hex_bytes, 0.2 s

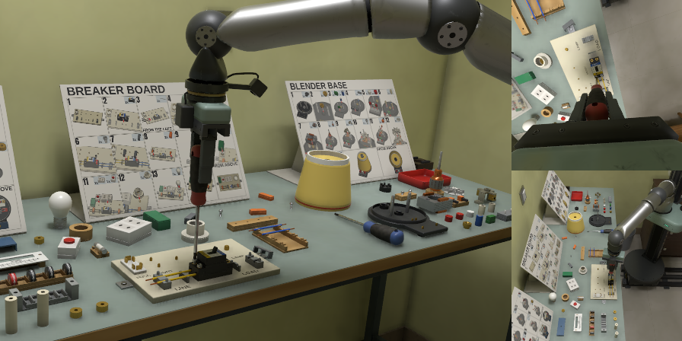R -65 302 1048, 0 100 0, 41 0 -91, 32. Camera 500, 2 27 96, 100 -9 0

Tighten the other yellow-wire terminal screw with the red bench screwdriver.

80280B7C08008047DAFEE
